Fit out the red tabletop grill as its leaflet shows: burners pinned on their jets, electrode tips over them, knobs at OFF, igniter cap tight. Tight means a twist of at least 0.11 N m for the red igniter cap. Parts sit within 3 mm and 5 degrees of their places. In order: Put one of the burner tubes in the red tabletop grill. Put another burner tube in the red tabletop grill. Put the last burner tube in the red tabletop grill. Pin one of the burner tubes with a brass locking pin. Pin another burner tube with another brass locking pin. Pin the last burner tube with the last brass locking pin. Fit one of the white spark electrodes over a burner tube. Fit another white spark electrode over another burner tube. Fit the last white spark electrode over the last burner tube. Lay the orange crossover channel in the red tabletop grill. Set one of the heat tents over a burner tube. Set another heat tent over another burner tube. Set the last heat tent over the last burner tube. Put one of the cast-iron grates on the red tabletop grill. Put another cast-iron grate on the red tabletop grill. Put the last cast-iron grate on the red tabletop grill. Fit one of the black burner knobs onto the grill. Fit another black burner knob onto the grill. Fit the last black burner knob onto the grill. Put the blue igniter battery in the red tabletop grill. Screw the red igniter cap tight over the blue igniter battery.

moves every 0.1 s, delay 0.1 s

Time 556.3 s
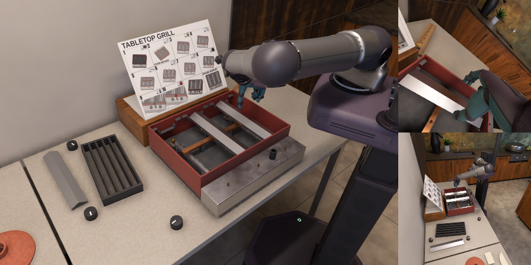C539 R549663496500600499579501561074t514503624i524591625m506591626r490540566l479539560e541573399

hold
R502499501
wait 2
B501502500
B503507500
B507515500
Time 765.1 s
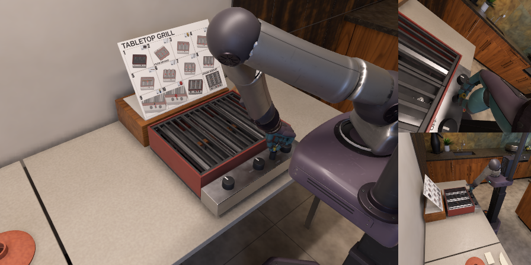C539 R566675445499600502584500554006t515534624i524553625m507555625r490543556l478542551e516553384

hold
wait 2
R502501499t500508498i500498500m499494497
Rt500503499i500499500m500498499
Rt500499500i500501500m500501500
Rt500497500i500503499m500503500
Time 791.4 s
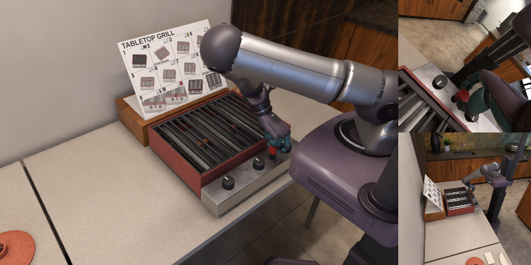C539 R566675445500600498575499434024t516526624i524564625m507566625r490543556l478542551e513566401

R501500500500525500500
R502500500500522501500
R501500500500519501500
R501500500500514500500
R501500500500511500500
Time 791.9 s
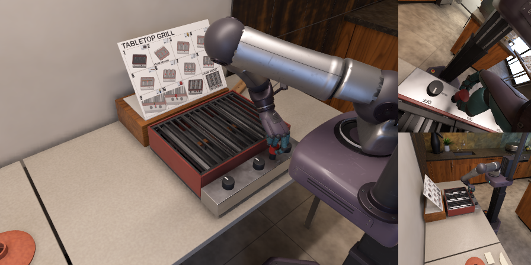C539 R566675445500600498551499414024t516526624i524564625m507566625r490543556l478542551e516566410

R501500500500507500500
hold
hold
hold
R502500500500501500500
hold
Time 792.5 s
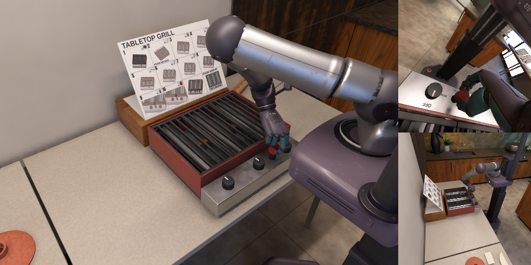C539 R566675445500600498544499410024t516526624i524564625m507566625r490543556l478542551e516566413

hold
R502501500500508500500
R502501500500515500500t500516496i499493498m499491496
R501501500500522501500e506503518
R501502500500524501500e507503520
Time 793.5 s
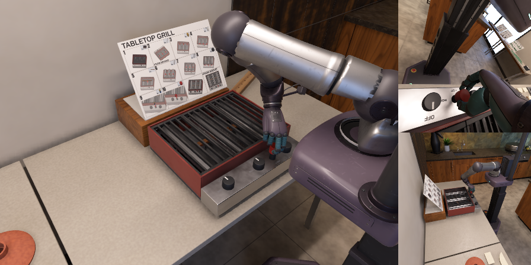C539 R566675445499600499504499400024t515526624i525564625m506566625r490543556l478542551e520566422

R501501499500526500500
R501501500500526500500
R501501500500525500500
R501501500500525501500
R500501500500525500500
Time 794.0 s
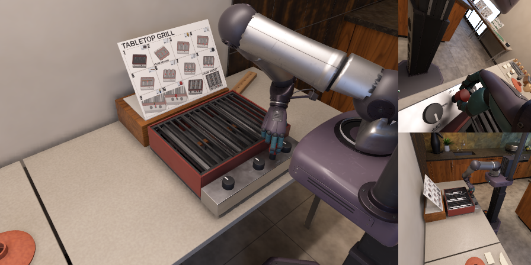C539 R566675445499600499470499405024t515527624i525564625m506566625r490543556l478542551e524565429

R500501500500525500500e509499513
R500501500500525500500e509499512
R500501499500525501500e509499512
R500501499500525501500
R500502499500523501500
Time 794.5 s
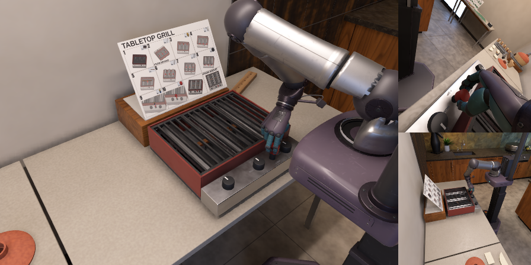C539 R566675445498600500437499423024t515526624i525564625m506566625r490543556l478542551e529563435

R501502500500520500500
R501501500500515500500
R501501500500511500500
R501501500500507500500
hold
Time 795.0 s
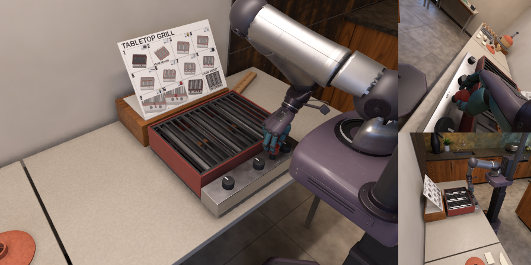C539 R566675445498600500421499439024t516526624i525564625m506566625r490543556l478542551e531562438

hold
hold
hold
R501501500501508500500
R501501500501516500500
R501501500500523500500
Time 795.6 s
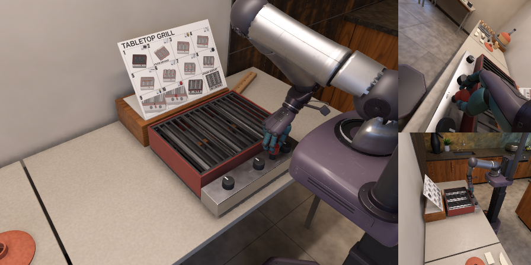C539 R566675445499600500417499444024t516526624i525564625m506566625r490543556l478542551e532561438

R501501500500525501500
R501501500500525500500e507498507
R501501500500525500500e506498505
R500501500500525500500
R501501500500525500500
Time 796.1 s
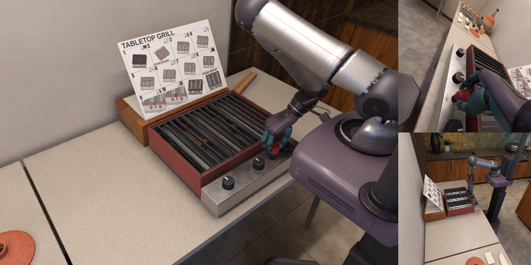C539 R565675445499600501404499472024t516526624i525564625m506566625r490543556l478542551e535560441

R501501500500525500500
R501501500501525500500
R501501500501525500500
R501501500501525500500
R501501500500525500500
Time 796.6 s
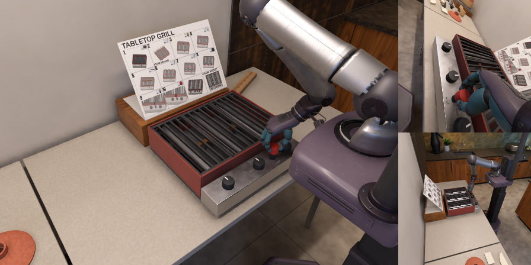C539 R565675445499600501400499506024t516526624i525564625m506566625r490543556l478542551e538557442

R501501500500526500500e502498502
R501501500500526500500e501498500
R501501500500525500500
R501501500500525500500
R501501501500525500500
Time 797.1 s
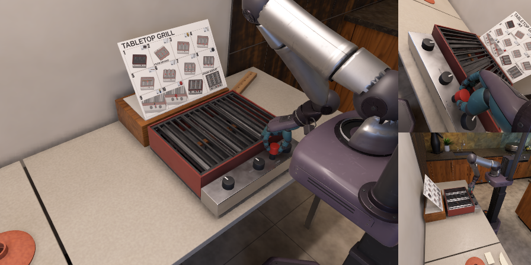C539 R565675445500600502408499540024t516526624i525564625m506566625r490543556l478542551e539555443

R501501501501525500500
R501501500501525500500
R501501500501522500500
R501501501500519500500
R501501501500515500500
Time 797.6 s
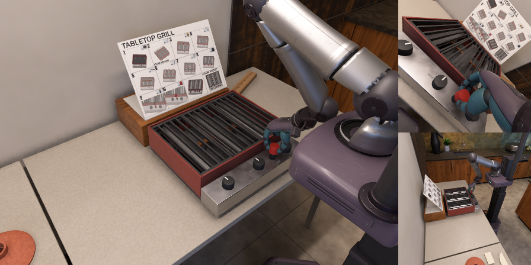C539 R565675445500600502427499568024t516526624i525564625m506566625r490543556l478542551e539553442

R501500500500511500500
R501500500500508500500
hold
hold
hold
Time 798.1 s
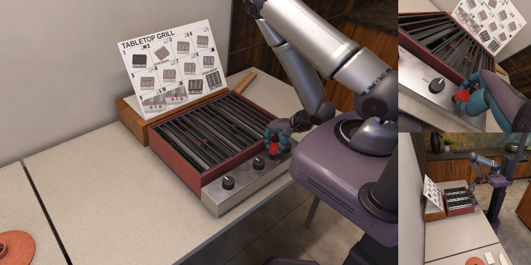C539 R565675445501600502439499579024t516526624i525563625m506565625r490543556l478542551e539551440

hold
R502501500500508500500e496501496
R501501501500516500500
R501501501501522500500
R502501501501524500500
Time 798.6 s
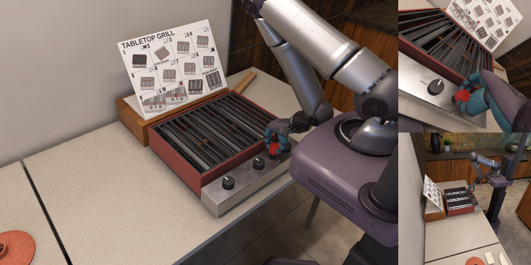C539 R565675445501600501450499586024t516526624i525563625m506565625r490543556l478542551e538550438

R502501501501525500500
R502501501500525500500
R501501501500525500500t501517495i498494498m500492498
R501501501500526500500
R501501501500526500500
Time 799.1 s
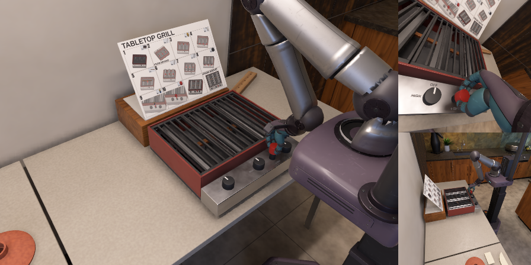C539 R565675445502600501481499598024t516526624i524563625m506565625r490543556l478542551e536546433

R502501501500526500500
R502501500500525500500
R502501500500525500500
R502501500500525500500
R502501500500525500500
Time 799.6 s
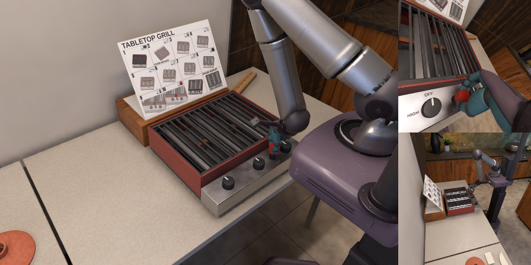C539 R565675446502600501516499599024t516526624i524563625m506565625r490543556l478542551e534542427

R502501500500525500500
R502501500500526500500
R502501500500526500500
R502501500500526500500
R502501500500525500500
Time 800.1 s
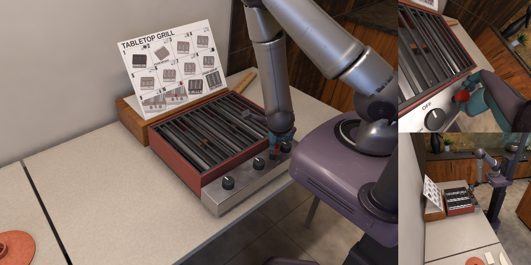C539 R566675446502600500550499587024t516526624i524563625m506565625r490543556l478542551e532539420

R501501500500524500500t499517495m500493497
R501501500500522500500
R502501500500519500500
R502501500500515500500
R502501500500511500500
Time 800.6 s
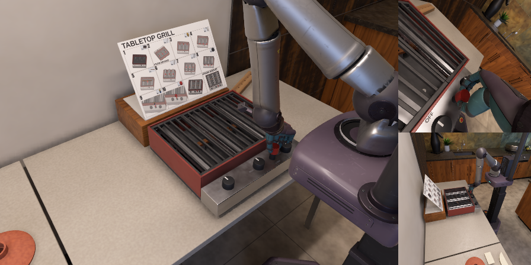C539 R565675446502600500572499569023t514526624i524563625m506565625r490543556l478542551e533537420

R502501499500508500500
hold
hold
R502501500
hold
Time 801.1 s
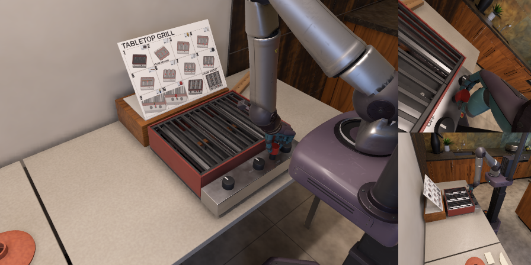C539 R565675446502600500577499564023t514526624i524563625m506566625r490543556l478542551e534537421

Rt502517496
hold
hold
R502501500500508500500
R502501500500516500500
R502501500500522500500
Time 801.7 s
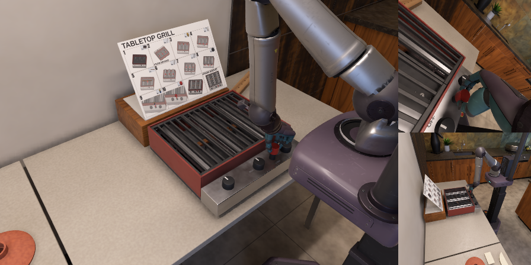C539 R566675446502600500581499559023t515526624i524563625m506566625r490543556l478542551e536537423

R503501500500524500500
R502501499500525500500
R502501499499525500500e516501521
R503501499499525500500
R503501499499525500500
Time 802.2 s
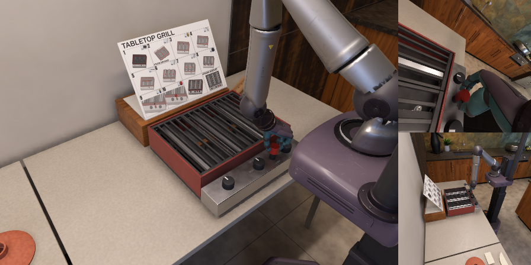C539 R566675446502600499596499529023t515526624i524563625m506566625r490543556l478542551e542536432

R503501499500526500500
R502501499500525500500
R502501499500523500500
R502501499500519500500
R502501499500515500500
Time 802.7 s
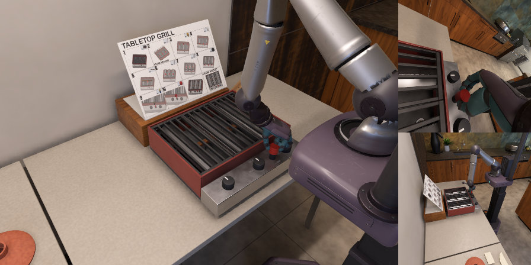C539 R566675445501600499600499496023t515526624i524563625m506566625r490543556l478542551e549537439

R502501499499511500500
R502501499499507500500
R502501499500504500500
R502501499500502500500t502516496m500491497
hold
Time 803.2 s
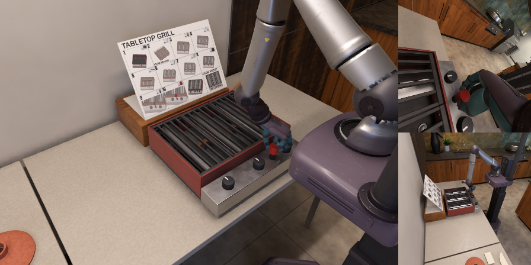C539 R566676445501600499599499486023t515526624i524563625m506566625r490543556l478542551e551538441

hold
R502501499500508500500
R502501499500516500500
R502501499500522500500e522505521
R502501499500524500500e529507526
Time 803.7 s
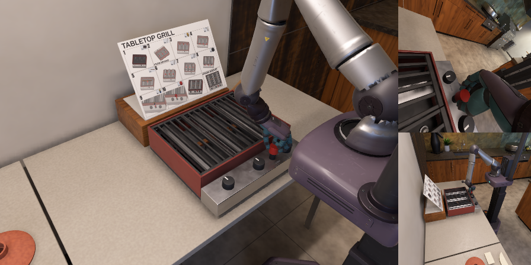C539 R566675445501600499596499473023t516526624i524564625m506565625r490543556l478542551e554538444

R502501499500525500500e534508528
R502501499500525500500e535509526
R502501499499525500500e536509524
R502502499499525500500e536510523
R502501499499526500500e537510521
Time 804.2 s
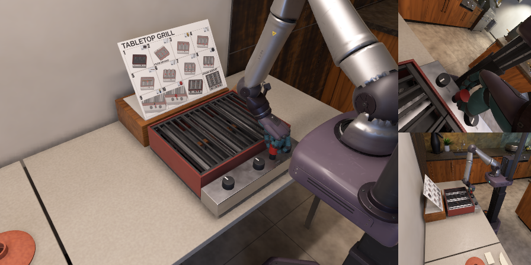C539 R566676445501600498584499445023t516526624i524564625m506565625r490543556l478542551e564540452

R502501499500526500500e538510520
R501501499500525500500e539510518
R501501499500525500500e539510517
R501501499500522500500e538510514
R501501499500519500500e535510512
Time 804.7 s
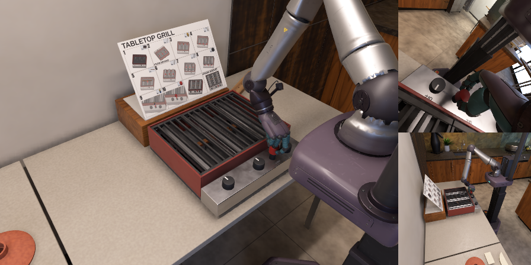C539 R566676445500600498560499420023t516526624i524564625m506565625r490543556l478542551e579543459

R501501499500515500500e530509509
R501501499500511500500e524508507
R502501499500508501500e518507506
Re514506505
hold
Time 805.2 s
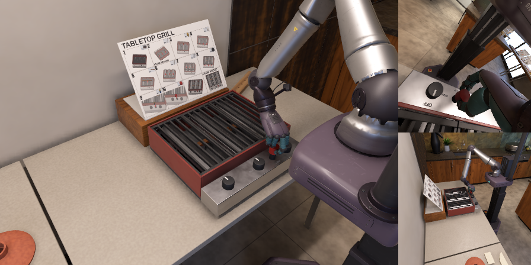C539 R566676445499600498544499410023t515526624i524563625m506565625r490543556l478542551e592547463

R501501499500501500500
hold
hold
hold
R501501499500508500500t502521494i499492498m500489496e514506503
R502501499500515500500t503522493e527510505
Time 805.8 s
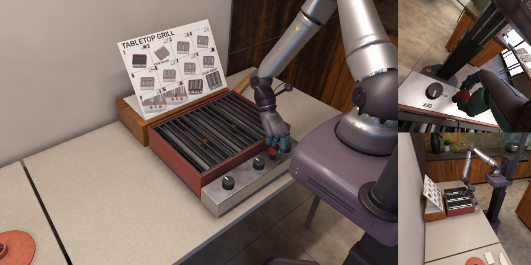C539 R566676445499600498542499409023t515526624i524564625m506565625r490543556l478542551e593547463

R502501499500522500500e538513505
R502501499500524500500e541513504
R502501499500525500500e542514502
R502501499500525500500e542514501
R501501499500525500500e542514499
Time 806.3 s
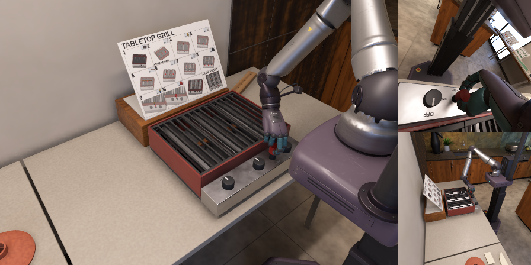C539 R566676445499600499515499401023t516527624i524563625m507566625r490543556l478542551e606551464

R501501499500525500500e542514497
R501501499500525500500e542515495
R501501499500526500500e542515493
R501501499500526500500e541515492
R501501499500526500500e540515490
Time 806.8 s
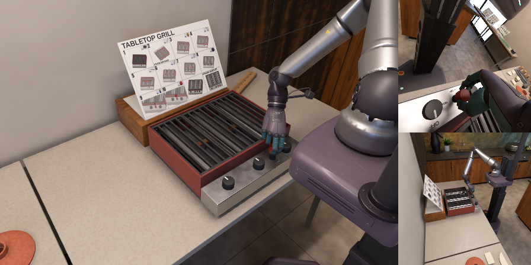C539 R566676445499600499480499402023t516527624i524564625m507566625r490543556l478542551e622556463

R501501499500525500500e539514489
R501501499500525500500i498491497m499488495e538514487
R501501499501525500500e537513486
R501501499501525500500e535512484
R501501499500525500500
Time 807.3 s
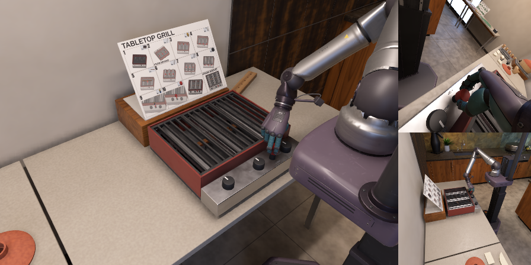C539 R566676445499600499448499415023t516527624i524564625m506566625r490543556l478542551e637561459

R501501499500525501500
R501501499500523501500e521503487
R501501499501520500500e520505488
R500501499500515500500e515505491
R500501500500511500500e510503493
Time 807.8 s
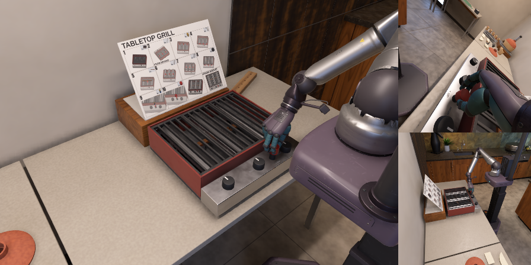C539 R566676445498600500423499436023t516528624i524564625m506566625r490543556l478542551e648564452

R500501500500507500500
hold
R500501499501502500500
Rt500520493
hold
